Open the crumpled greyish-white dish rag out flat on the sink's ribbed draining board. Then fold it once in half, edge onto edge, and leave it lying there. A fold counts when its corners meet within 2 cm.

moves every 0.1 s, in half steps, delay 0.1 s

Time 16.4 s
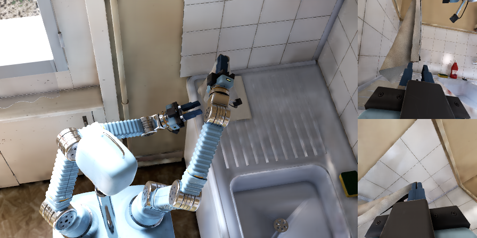C559 R546854524512497599547412492002e515916420 L531921515590459515518503402027e412919470

hold
hold
hold
hold
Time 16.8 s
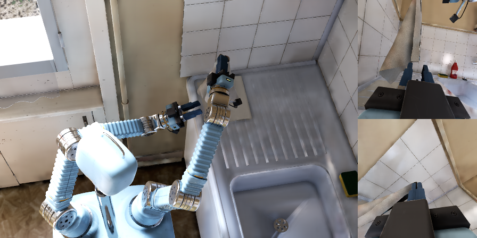C559 R546854524512497599547412492002e515916420 L531921515590459515518503402027e412919470

hold
hold
hold
hold
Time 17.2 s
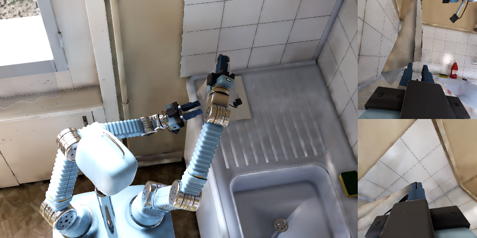C559 R546854524512497599547412492002e515916420 L531921515590459515518503402027e412919470

hold
hold
hold
hold
hold
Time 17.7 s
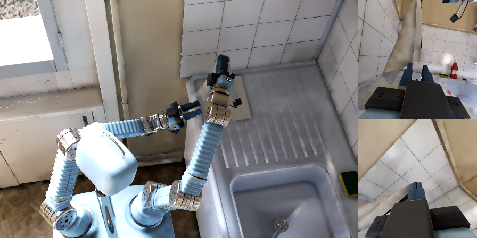C559 R546854524512497599547412492002e515916420 L531921515590459515518503402027e412919470

hold
hold
hold
hold
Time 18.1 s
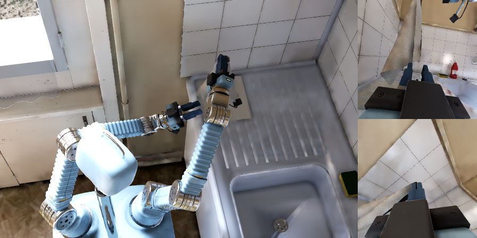C559 R546854524512497599547412492002e515916420 L531921515590459515518503402027e412919470

hold
hold
hold
hold
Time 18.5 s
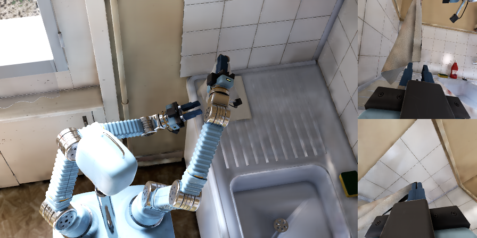C559 R546854524512497599547412492002e515916420 L531921515590459515518503402027e412919470

hold
hold
hold
L498496498491510493495
L500496496479522488500
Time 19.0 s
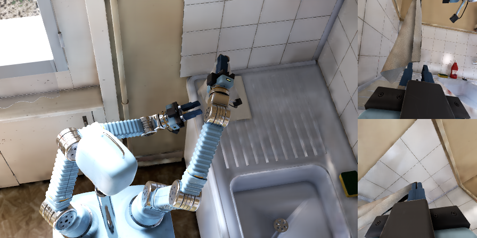C559 R546854524512497599547412492002e515916420 L531921515590459515518503402027e412919471

L500498498470532481500
L502498496468536479500
L500498498466538479500
L500496498466538479500
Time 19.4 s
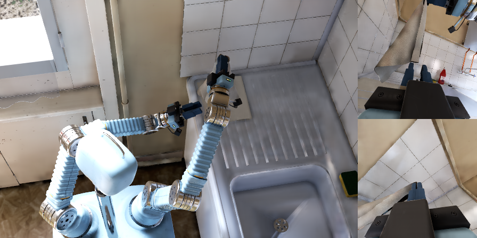C559 R546854524512497599547412492002e515916420 L532922515587452507499485401022e413923477

L498496498466536479500
L500496498466536479500
L498494498466536479500
L500496498468538479500
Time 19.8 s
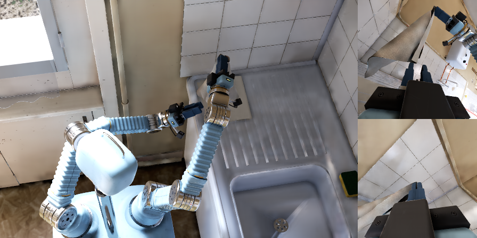C559 R546854524512497599547412492002e515916420 L532921515579439498469462413022e417931486

L502496500468538479500
L504496502466536479500
L506492503466536479500
L506492505470534481500
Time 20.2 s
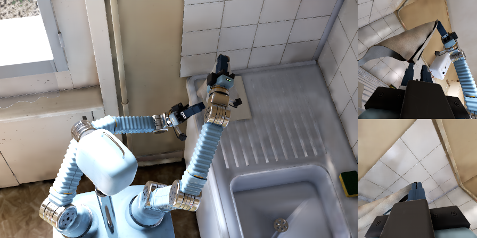C559 R546854524512497599547412492002e515916420 L533921516569428495443451434022e422940492

L506494505473528483500
L504494502481520486500
L502494498489512493500
L500496498
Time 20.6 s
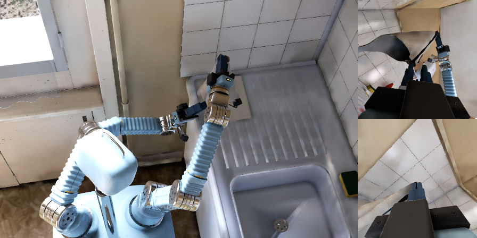C559 R546854524512497599547412492002e515916420 L534920517560420496428449454022e426946495

hold
hold
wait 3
L504488498
L510480499
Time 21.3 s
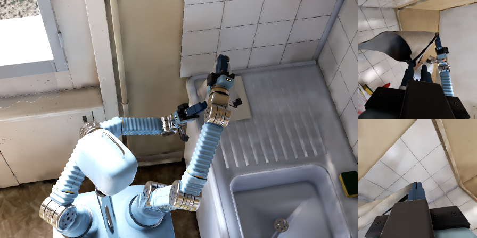C559 R546854524512497599547412492002e515916420 L534920517560420496427448456022e426946494

L514474499
L514476501
L512476501
L512478501
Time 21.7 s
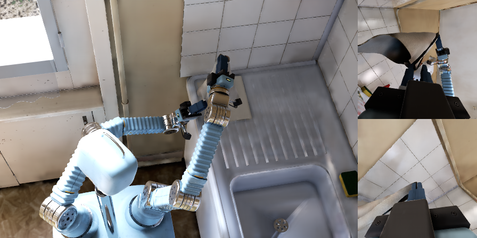C559 R546854524512497599547412492002e515916420 L537916517559420496427448455022e428946494

hold
hold
hold
L498496498
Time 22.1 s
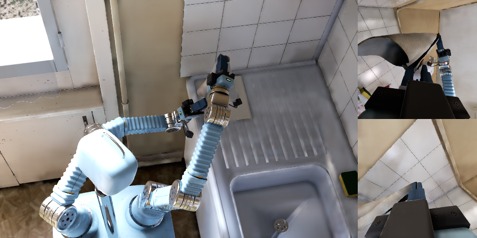C559 R546854524512497599547412492002e515916420 L539914518560420496427448455022e430946493

hold
L498496498500500500479
hold
hold
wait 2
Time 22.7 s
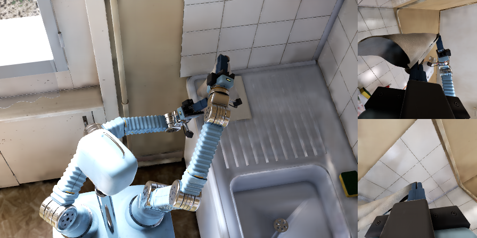C559 R546854524512497599547412492002e515916420 L539914518560420496427448456002e430946493

hold
hold
hold
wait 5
Le497514512
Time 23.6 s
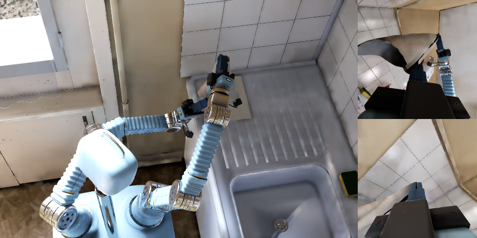C559 R546854524512497599547412492002e515916420 L539914518560420496427448456002e430946493

L500496496e494522520
R509498495502502502500 L496488496502498502500e484512519
R534500485503506508500 L491470487507494513500
R561502474505508515500 L484450480512488525500
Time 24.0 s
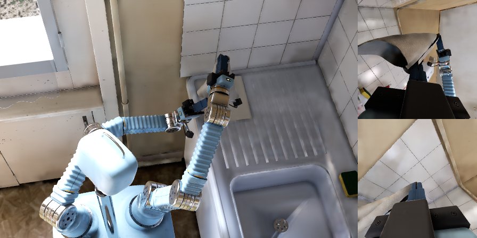C559 R548854524513497599548413491002e515916420 L539913517561421496428447455002e426947495

R584504466504512520500 L480434474515484536500
R596508461504514524500 L481430472516480540500
R599514457506514527500 L489432471518480540500
R595516455507514527500 L497440470520480538500
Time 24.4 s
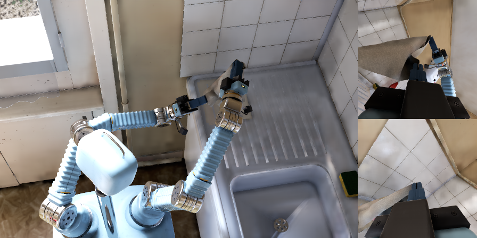C559 R562855519520497598557419486002e517917419 L536903513575434496444439444002e416934489

R587518454507514529500 L505448470529480533500
R579518455507516531500 L509458471536480527500
R575522455507516533500 L517464469538480526500
R575524451509516533500 L521466468540480526500
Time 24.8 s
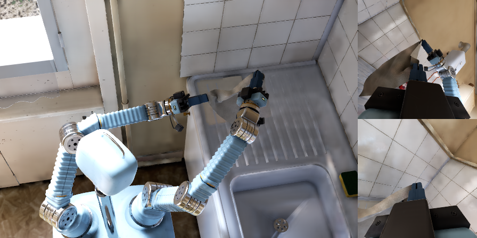C559 R582860510530497595572435475002e520918418 L537892507590456498469442424002e411922477

R573526447509516533500 L526470464540480526500
R572528445509516533500 L528474462538480526500
R570530440507516535500 L530478459538480526500
R567532434507516533500e500502498 L530480457538480526500
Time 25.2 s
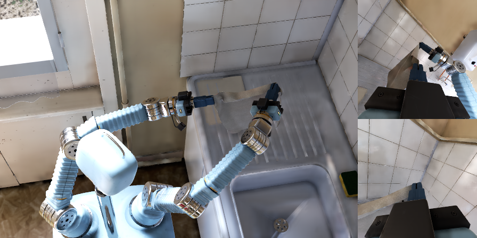C559 R596866499541500591581454464002e521919417 L543887501596473501489461409002e414919469

R565534428509516533500e498502496 L535484451540480526500
R564538422509518533500e501506490 L540488443540480524500
R562540416509518533500e505508486 L542492436540480524500
R556540415509518531500e507508487 L542498436538480524500
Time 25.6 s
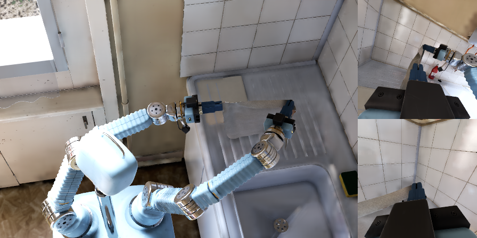C559 R610874485550505587585476453002e521920415 L550885491599488508506486401002e423917454

R552540417509516529500e509508489 L540498438536480522500
R547536426507514527500 L535500445532482519500
R536526441506512521500 L526498456527486515500
R524518460503510514500 L517498471519490512500
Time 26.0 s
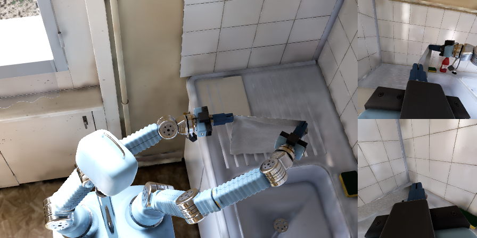C559 R620882470556511582582495444002e523922413 L558885479598499519519511402002e434919440

R512508479501506508500 L505498488
hold
R500496502
hold
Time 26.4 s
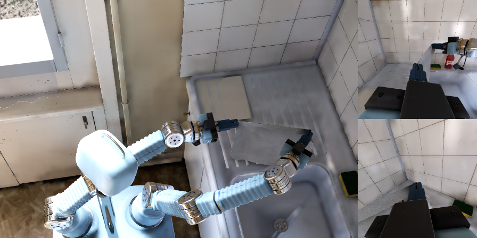C559 R622884466558513580581500441002e523922413 L560885476598502522521518404002e437921438

hold
hold
hold
hold
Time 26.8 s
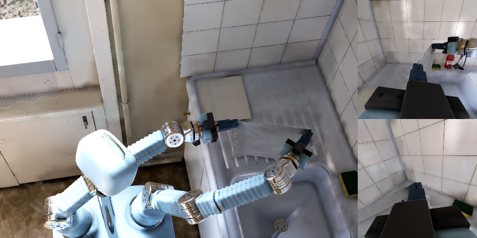C559 R622884466558513580581500441002e523922413 L560885476598502522521518404002e437921438

hold
hold
hold
hold
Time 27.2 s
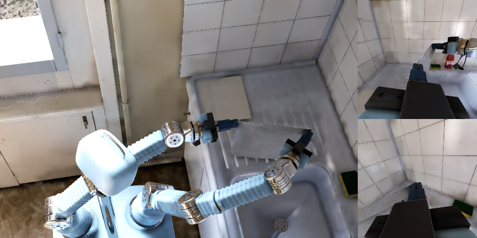C559 R622884466558513580581500441002e523922413 L560885476598502522521518404002e437921438

hold
hold
hold
hold
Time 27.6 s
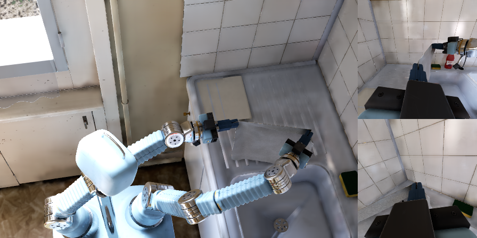C559 R622884466558513580581500441002e523922413 L560885476598502522521518404002e437921438

hold
hold
hold
hold
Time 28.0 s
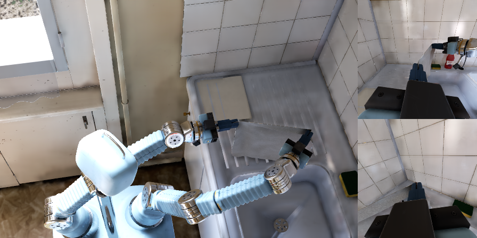C559 R622884466558513580581500441002e523922413 L560885476598502522521518404002e437921438

hold
hold
hold
hold
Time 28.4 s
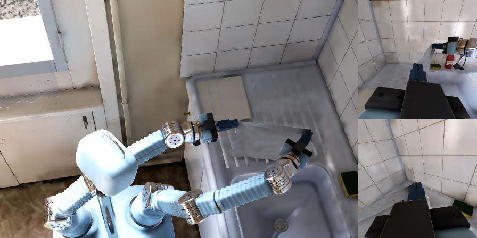C559 R622884466558513580581500441002e523922413 L560885476598502522521518404002e437921438

hold
hold
hold
hold
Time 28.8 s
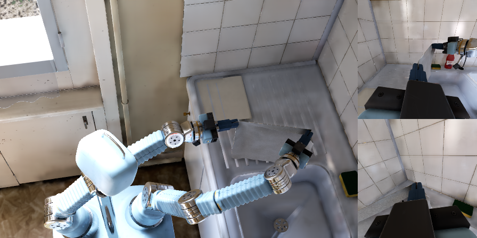C559 R622884466558513580581500441002e523922413 L560885476598502522521518404002e437921438

hold
hold
hold
hold
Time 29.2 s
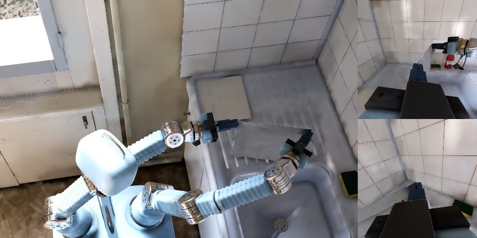C559 R622884466558513580581500441002e523922413 L560885476598502522521518404002e437921438

hold
hold
hold
hold
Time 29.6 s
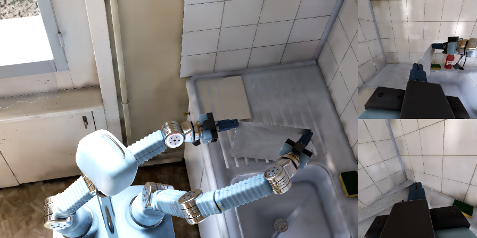C559 R622884466558513580581500441002e523922413 L560885476598502522521518404002e437921438

hold
hold
hold
hold
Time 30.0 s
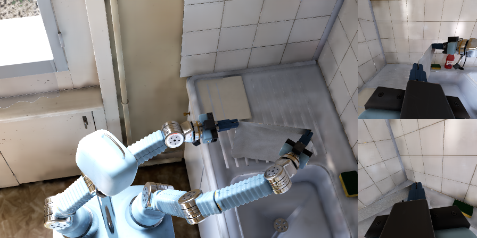C559 R622884466558513580581500441002e523922413 L560885476598502522521518404002e437921438

hold
hold
hold
hold
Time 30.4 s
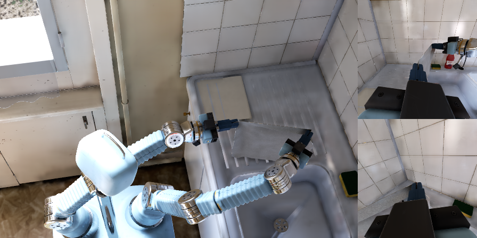C559 R622884466558513580581500441002e523922413 L560885476598502522521518404002e437921438

hold
hold
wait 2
R500500504 L495500508500498500500
R502520522494502501500 L500522522502496504500
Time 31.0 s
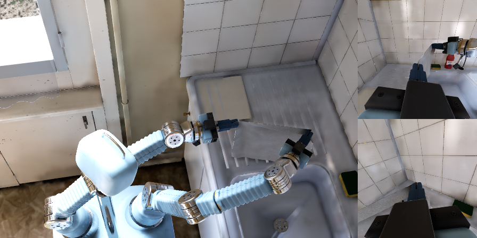C559 R622884466558513580581500441002e523922413 L560885476598502522521518404002e437921438

R506544545487504505500 L504546541505494509500
R508564567483504506500 L506568561507490511500
R509570577483504506500 L505574571507488513500
R511572579482504504500 L505578575506488517500
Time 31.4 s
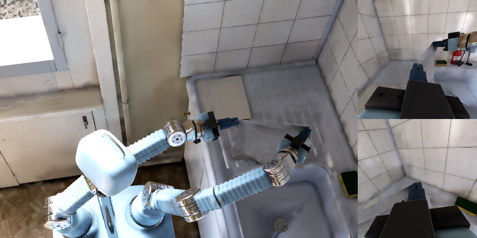C559 R624895477559522578580498440002e521920415 L562896486596508528525524406002e438921440

R510572581482504504500 L505576579506488517500
R508572583482504504500 L505574579508488517500
R506570583482504504500 L502574581508488517500
R504568583480502502500 L498572580506488517500
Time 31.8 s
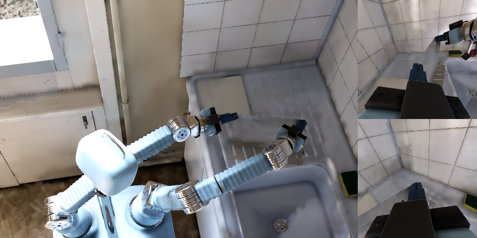C559 R626910493560533573579492439002e521917423 L564911500592517535529532410002e442925445

R500566584480500500500 L494568580505488515500
R498564586480498498500 L491564577503488514500
R496562586478498498500 L488562579503488514500
R494560586478498498500 L486564581503488514500
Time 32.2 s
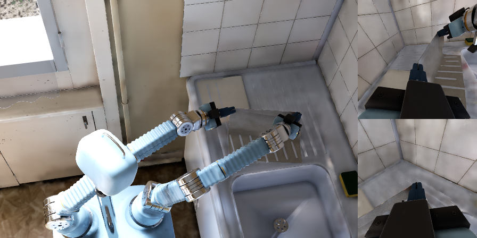C559 R626923510559543568580484442002e522915433 L563924515587525542532537413002e446930450

R492560586478498498500 L484564583503488514500
R488562585478496496500 L480560580501490514500
R486560585476494494500 L478560582501490514500
R484560585477492492500 L476560582501490512500
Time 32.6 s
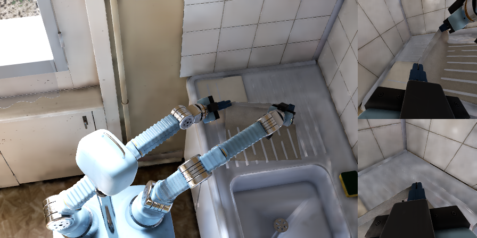C559 R624935525558551564581475446002e523914443 L561935529582532548534541415002e448934456

R482558583475490490500 L474558580501490510500
R480558580475488490500 L471556578501490510500
R479554576477488490500 L469552575501490510500
R482544565481490492500 L472544562501492508500
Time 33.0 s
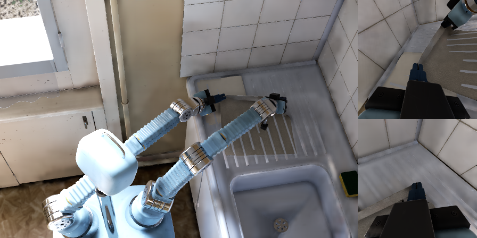C559 R620949544556559558583461460002e525915458 L557949547576538553536544418002e451942466

R487532549485492493500 L477532548501494506500
R494516526490496495500 L483518529
L489506513500498502500
L492498501
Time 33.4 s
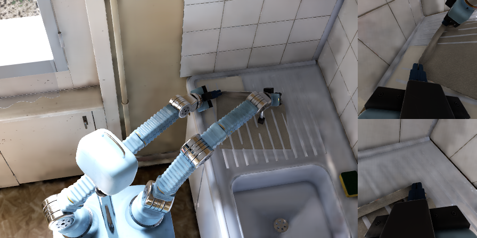C559 R618954551555562556583456466002e526916464 L555953553574540555536545419002e451945470

hold
R502494496
R502494500500500498524 L492496503500498502528
R502494504 L493496509
R503494510 L491498515500498500500
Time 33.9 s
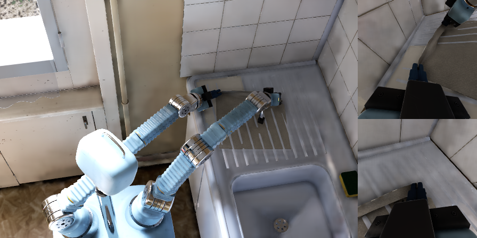C559 R618954551555562556583456466012e526916464 L554953554573540555536546419011e451945470

R506494517 L492498517
R512496519 L488498519
R520498520 L486500523
R522498520 L484500521
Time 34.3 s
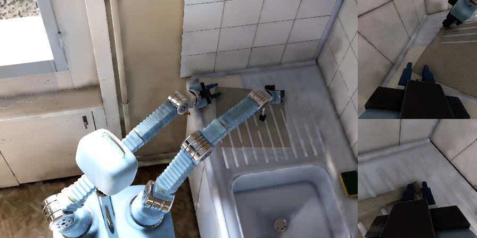C559 R620954555556562556583456466026e527917468 L553953558573540555537545419030e451948473

R526498519 L484500519
R519482512 L481488510
R506458497 L480466496
R498438476504502502500 L479446468496500498500
